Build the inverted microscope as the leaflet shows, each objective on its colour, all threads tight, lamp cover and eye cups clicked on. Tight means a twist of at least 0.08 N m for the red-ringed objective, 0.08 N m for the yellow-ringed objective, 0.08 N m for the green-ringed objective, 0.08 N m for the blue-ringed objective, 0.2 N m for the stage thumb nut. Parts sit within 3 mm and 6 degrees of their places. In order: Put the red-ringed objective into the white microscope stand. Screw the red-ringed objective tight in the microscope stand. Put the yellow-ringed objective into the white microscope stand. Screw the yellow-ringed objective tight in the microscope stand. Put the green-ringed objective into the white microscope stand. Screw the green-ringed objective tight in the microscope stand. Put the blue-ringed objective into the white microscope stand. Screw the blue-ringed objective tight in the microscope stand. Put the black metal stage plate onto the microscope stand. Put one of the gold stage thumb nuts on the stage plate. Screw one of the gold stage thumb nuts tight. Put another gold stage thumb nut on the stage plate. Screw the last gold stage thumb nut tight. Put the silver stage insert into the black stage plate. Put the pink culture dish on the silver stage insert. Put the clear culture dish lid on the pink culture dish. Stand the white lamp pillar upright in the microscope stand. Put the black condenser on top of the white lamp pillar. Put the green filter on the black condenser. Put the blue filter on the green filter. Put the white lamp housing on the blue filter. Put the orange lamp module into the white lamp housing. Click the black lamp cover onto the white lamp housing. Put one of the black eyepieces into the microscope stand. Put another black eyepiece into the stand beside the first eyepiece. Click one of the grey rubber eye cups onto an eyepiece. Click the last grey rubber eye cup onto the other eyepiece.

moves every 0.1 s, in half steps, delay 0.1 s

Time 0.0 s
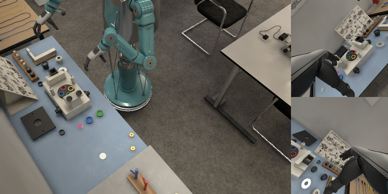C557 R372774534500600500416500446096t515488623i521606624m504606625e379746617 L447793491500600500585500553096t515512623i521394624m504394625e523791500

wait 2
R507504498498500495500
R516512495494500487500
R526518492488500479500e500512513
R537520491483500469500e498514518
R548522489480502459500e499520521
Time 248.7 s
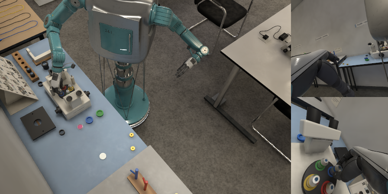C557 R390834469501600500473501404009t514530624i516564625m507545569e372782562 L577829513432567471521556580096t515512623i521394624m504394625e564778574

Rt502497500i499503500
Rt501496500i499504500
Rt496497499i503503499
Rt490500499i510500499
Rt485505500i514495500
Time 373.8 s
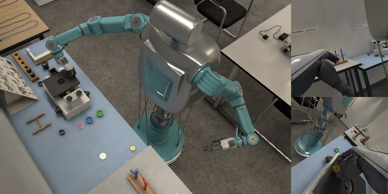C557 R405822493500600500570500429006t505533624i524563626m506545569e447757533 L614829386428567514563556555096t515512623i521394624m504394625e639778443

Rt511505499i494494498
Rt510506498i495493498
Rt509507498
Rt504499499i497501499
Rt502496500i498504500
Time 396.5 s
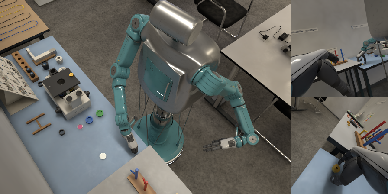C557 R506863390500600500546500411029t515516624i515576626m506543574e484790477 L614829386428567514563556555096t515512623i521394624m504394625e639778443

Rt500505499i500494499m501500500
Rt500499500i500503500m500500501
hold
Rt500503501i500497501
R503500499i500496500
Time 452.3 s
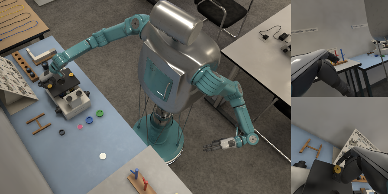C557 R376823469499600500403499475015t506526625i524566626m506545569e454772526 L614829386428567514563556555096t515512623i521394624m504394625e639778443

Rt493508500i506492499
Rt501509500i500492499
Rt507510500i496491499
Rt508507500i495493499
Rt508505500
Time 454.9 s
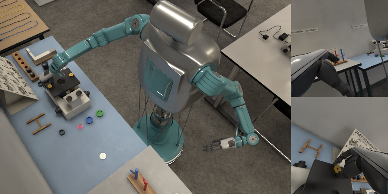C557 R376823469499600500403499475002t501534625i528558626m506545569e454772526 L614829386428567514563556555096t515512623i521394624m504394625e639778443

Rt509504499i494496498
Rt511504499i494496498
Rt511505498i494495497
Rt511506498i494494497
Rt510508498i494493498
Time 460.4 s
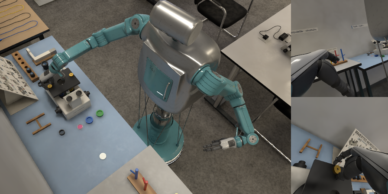C557 R376823469499600500403499475004t500533625i530559626m506545569e454772526 L614829386428567514563556555096t515512623i521394624m504394625e639778443

Rt508506500i496494499
Ri496495498
Rt508505499i495495498
Rt509504499i494496498
Rt511504499i494496498
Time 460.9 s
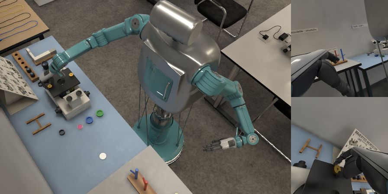C557 R376823469499600500403499475004t502533625i526559626m506545569e454772526 L614829386428567514563556555096t515512623i521394624m504394625e639778443

Rt511505499i494495498
Rt511506498i494494497
Rt511508498i495493497
Ri496492498
Rt504500500i497500500
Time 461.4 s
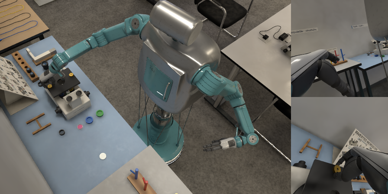C557 R376823469499600500403499475011t512528625i517564626m506545569e454772526 L614829386428567514563556555096t515512623i521394624m504394625e639778443

Rt503497500i499503500
Rt501496499i500504499
Rt497498499i504502499
Rt490501500i509500500
Rt486505500i513496500
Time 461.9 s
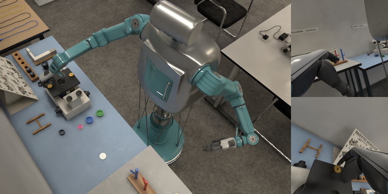C557 R376823469499600500403499475016t513525624i517567626m506545569e454772526 L614829386428567514563556555096t515512623i521394624m504394625e639778443

Rt487507500i513493500
Rt493508500i506492500
Rt501509500i500492499
Rt506510499i495491498
Rt508506500i495493499
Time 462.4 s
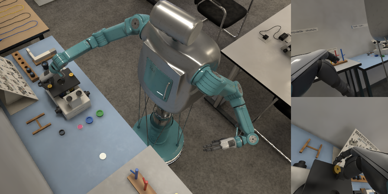C557 R376823469499600500403499475003t500533625i529558626m506545569e454772526 L614829386428567514563556555096t515512623i521394624m504394625e639778443

hold
Rt508505499i496495498
Rt509505499i495495498
Rt510504499i494496498
Rt511505499i494496498
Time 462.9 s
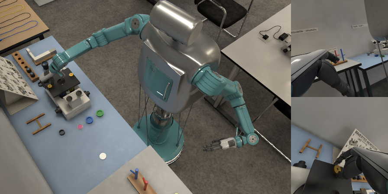C557 R376823469499600500403499475005t503532625i526560626m506545569e454772526 L614829386428567514563556555096t515512623i521394624m504394625e639778443

Rt511506498i493495497
Rt511507498i494494497
Rt510508498i495493498
Rt506509498
Rt503505499i499495499
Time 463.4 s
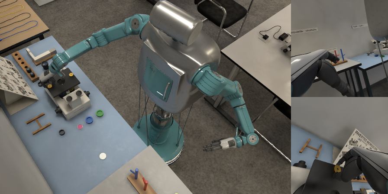C557 R376823469499600500403499475011t513528625i516564626m506545569e454772526 L614829386428567514563556555096t515512623i521394624m504394625e639778443

Rt502499499i500501499
Rt502496500i500504500
hold
hold
Rt500499500i500501500
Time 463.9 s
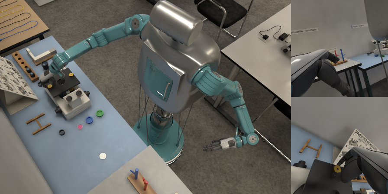C557 R376823469499600500403499475017t515524625i515568626m506545569e454772526 L614829386428567514563556555096t515512623i521394624m504394625e639778443

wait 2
Rm500500502
Ri500501499
Rt500502500i500498499m500499505
Rt500506500i500493500
Rt500506500i500495500
Rt500506500i500494500
Rt500504499i500496499
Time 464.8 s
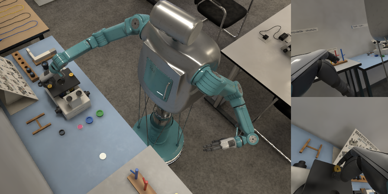C557 R376823469499600500403499475011t515528625i515564626m507544573e454772526 L614829386428567514563556555096t515512623i521394624m504394625e639778443

Rt500507498i501492498m500500497
hold
Rt500510498i501490498m500500497
Rm500500497
hold
Rm500500497
hold
Rm500500497
hold
Rm500500497
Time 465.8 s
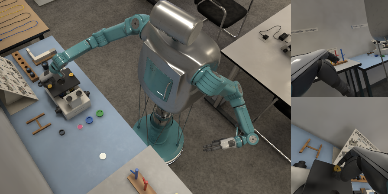C557 R376823469499600500403499475010t515528625i515564626m507544567e454772526 L614829386428567514563556555096t515512623i521394624m504394625e639778443

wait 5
Rt500506499i501494499m500500501
Rt500498500i500502500m500500502
Rt500495500i501505500m500500503
Rt495496500i504504500m500500503
Rt489500500i510500500m500500503
Rt485505500i514495500
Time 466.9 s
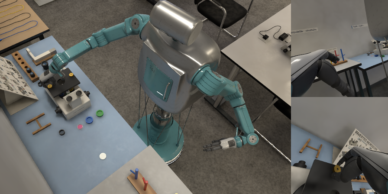C557 R376823469499600500403499475016t513524625i517568627m507544568e454772526 L614829386428567514563556555096t515512623i521394624m504394625e639778443

Rt487507500i513493500m500500502
Rt494508500i506493500
Rt502509500i499492499
Rt507510499i495490498m500500501
Rt508507500i495493498
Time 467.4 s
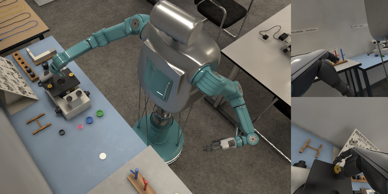C557 R376823469499600500403499475003t500533625i530558626m507544570e454772526 L614829386428567514563556555096t515512623i521394624m504394625e639778443

Rt507505500
Rt507504499i495495498m500500501
Rt509504499i495496498
Rt510504499i494496498
Rt511505499i494496498
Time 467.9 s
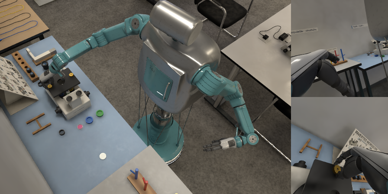C557 R376823469499600500403499475005t503532625i526560626m507544572e454772526 L614829386428567514563556555096t515512623i521394624m504394625e639778443

Rt511506499i493495498
Rt511507498i494494498
Ri495493498
R500500500t505500500i496500500
Rt503498500i498503500
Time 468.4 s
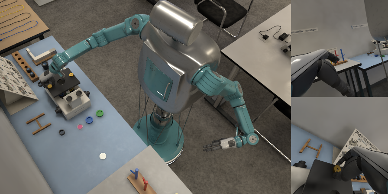C557 R376823469499600500403499475011t513528625i516564627m507544572e454772526 L614829386428567514563556555096t515512623i521394624m504394625e639778443

Rt502496500i499504500
Rt499497499i503503499
Rt492499500i508501500
Rt486503500i513497500
Rt485507500i513494500
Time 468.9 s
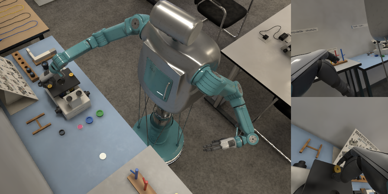C557 R376823469499600500403499475016t511524625i520567626m507544572e454772526 L614829386428567514563556555096t515512623i521394624m504394625e639778443

Rt491508500i509493500
Rt499509499i502492499
Rt505510499i496491498
Rt507509499i494491498
Rt508505500i496494499
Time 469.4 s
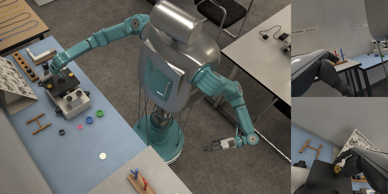C557 R376823469499600500403499475002t501534625i529558626m507544572e454772526 L614829386428567514563556555096t515512623i521394624m504394625e639778443

Ri496495499
Rt508504499i495496498
Rt509504499i494496498
Rt511504499i494496498
Rt511505499i494495498
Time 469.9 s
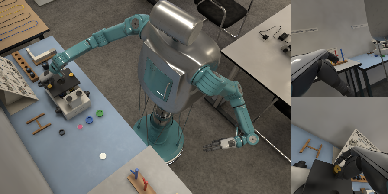C557 R376823469499600500403499475006t504531625i524561627m507544572e454772526 L614829386428567514563556555096t515512623i521394624m504394625e639778443

Rt511506499i494494498
Rt510508498i495493498
Ri497493498
Rt504499500i498502500
Rt502496500i499504500
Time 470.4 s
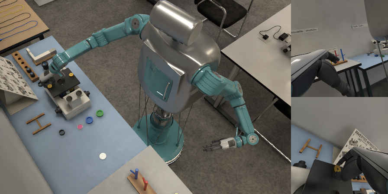C557 R376823469499600500403499475011t514528625i516564627m507544572e454772526 L614829386428567514563556555096t515512623i521394624m504394625e639778443

Rt500496500i500504500
Rt495498500i505502500
Rt489502500i511499500
Rt485506500i514495500
Rt488508499i511493499
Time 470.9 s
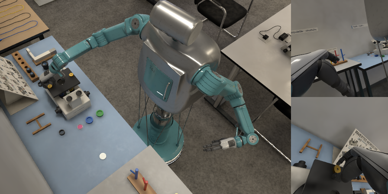C557 R376823469499600500403499475016t510524626i520567627m507544572e454772526 L614829386428567514563556555096t515512623i521394624m504394625e639778443

Rt495508499i504492499
Rt503509499i498491498
Rt507509500i495491499
Rt508506500
Ri496495499
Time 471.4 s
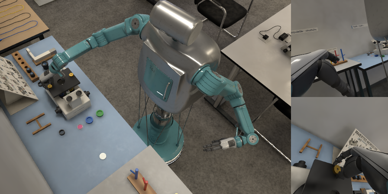C557 R376823469499600500403499475002t501534625i528558626m507544572e454772526 L614829386428567514563556555096t515512623i521394624m504394625e639778443

Rt508504500i496496498
Rt509504499i495496498
Rt510504499i494496498
Rt511505499i493496498
Rt511505499i493495498
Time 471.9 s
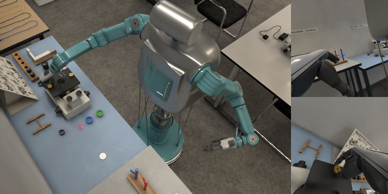C557 R376823469499600500403499475006t504531625i525560627m507544572e454772526 L614829386428567514563556555096t515512623i521394624m504394625e639778443

Rt511507498i494494498
Rt510508498
Rt505500500i497501500
Rt503497500i498504500
Rt502496500i499505500
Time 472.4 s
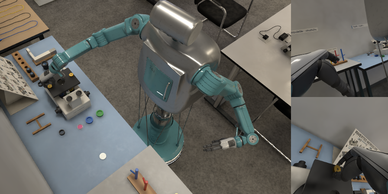C557 R376823469499600500403499475011t513528625i516564627m507544572e454772526 L614829386428567514563556555096t515512623i521394624m504394625e639778443

Rt498497500i503503500
Rt491500500i509500500
Rt486504500i514496500
Rt486507499i514493499
Rt492508499i507493499
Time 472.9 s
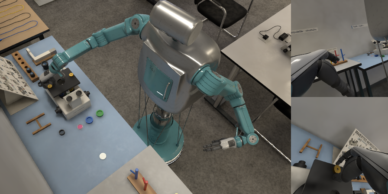C557 R376823469499600500403499475013t504526626i526566627m507544572e454772526 L614829386428567514563556555096t515512623i521394624m504394625e639778443

Rt500509500i500492499
Rt506509500i495491499
Rt507509500i495491499
Rt507505500i496495499
Rt508504500i496496498
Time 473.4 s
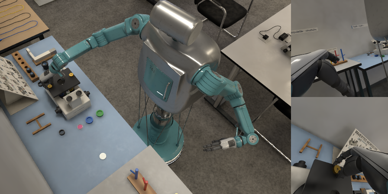C557 R376823469499600500403499475001t501534625i528557627m507544572e454772526 L614829386428567514563556555096t515512623i521394624m504394625e639778443

Rt508504499i495496498
Rt510504499i495497498
Rt511504499i494496498
Rt512504499i494496498
Rt512505499i493495498
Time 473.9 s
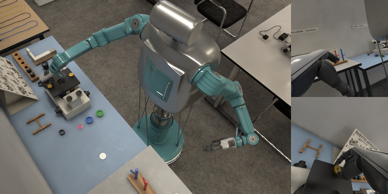C557 R376823469499600500403499475006t505531625i523561626m507544572e454772526 L614829386428567514563556555096t515512623i521394624m504394625e639778443

Rt512506498
hold
Rt507505499i499496499
Rt505499500i499502500
Rt504496500i498505500
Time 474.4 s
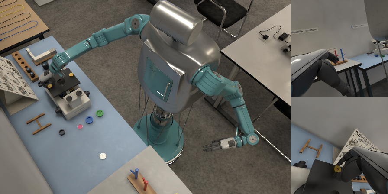C557 R376823469499600500403499475011t511528625i516563627m507544572e454772526 L614829386428567514563556555096t515512623i521394624m504394625e639778443

hold
Ri499503500
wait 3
Ri500501499m500500501
Ri500503500m499500502
Ri500502499
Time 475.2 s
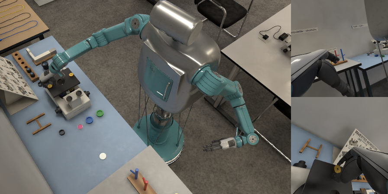C557 R376823469499600500403499475017t515524625i515569626m507544573e454772526 L614829386428567514563556555096t515512623i521394624m504394625e639778443

Ri500500499
R500498500t500499500i500500499
R500492500
R500484500
R500482500
R500482500
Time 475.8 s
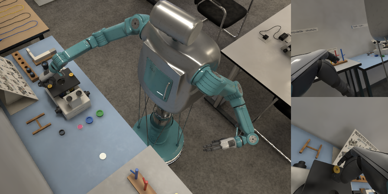C557 R376821469499600500403499475018t515523625i515570625m506544574e454771526 L614829386428567514563556555096t515512623i521394624m504394625e639778443

R499480502501500498500
R499484502
hold
hold
hold
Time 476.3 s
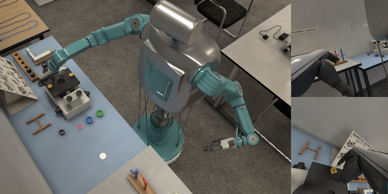C557 R376817469500600500403500475018t515523625i515570625m506544574e453770527 L614829386428567514563556555096t515512623i521394624m504394625e639778443

Rt500499500i500502501m500500501
Rt500492501i501511502m500500511
Rt500479501i502520502m499514535
Rt500470499i502529499m498537547
Rt501472498i502523498m498558539
Ri505516496m499545518
Ri504507498m500527502
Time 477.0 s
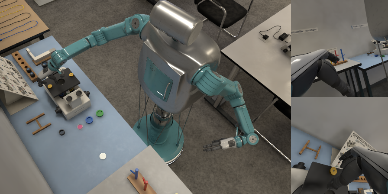C557 R376817469500600500403500475086t515493624i518601626m504586625e453770527 L614829386428567514563556555096t515512623i521394624m504394625e639778443

Rt500497499m500513499
hold
hold
hold
Rt500502501i500499500m500499500
R502502501t500511501i500494500m500493500
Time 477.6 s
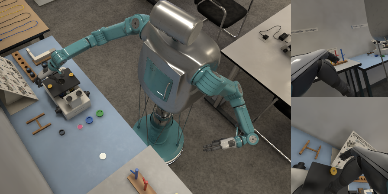C557 R376817469500600500403500475096t515488623i521604625m504606625e453770527 L614829386428567514563556555096t515512623i521394624m504394625e639778443

R502506501t500517501i500489500m500488500
R501508498m500487501
R501508496t500512500i500490499m500488500
R501508498t500512500i500488500m500488500
R500510500t500513500i500487500m500488499
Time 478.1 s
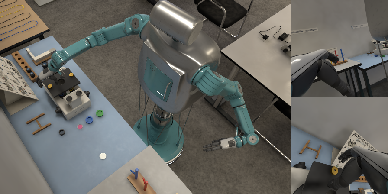C557 R377819469500600500403500475068t515506624i521589625m504590625e453771526 L614829386428567514563556555096t515512623i521394624m504394625e639778443

R500512500t500505500i500488500m500488500
R500512500t500503500i500495500m500495500
R500512500t500502500i500496500m500495500
R501512498m500497500
R501508498t500499500i500499500m500499500
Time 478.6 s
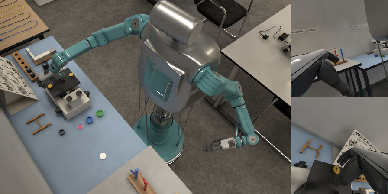C557 R377822469500600500403500475046t515516624i521576625m504578625e454772525 L614829386428567514563556555096t515512623i521394624m504394625e639778443

Rt500504500i500496500m500498500
Rt500501500i500499500m500499500
Rt500504500i500498500
Rt500501500i500502500
Rt500504500i500496500m500495500
R499498502t500504500
Rt500504500
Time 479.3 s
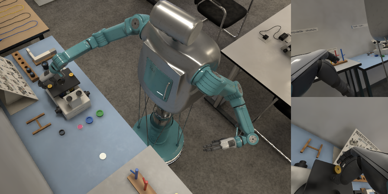C557 R377823469500600500403500475036t515521624i521571625m504572625e454772525 L614829386428567514563556555096t515512623i521394624m504394625e639778443

R499500502499500497500t500504500i500496500m500495500
Rt500504500i500496500m500495500
R500500500500500500500t500504500i500496500
Rt500504500i500496500m500495500
Rt499504500i500496500m500495500
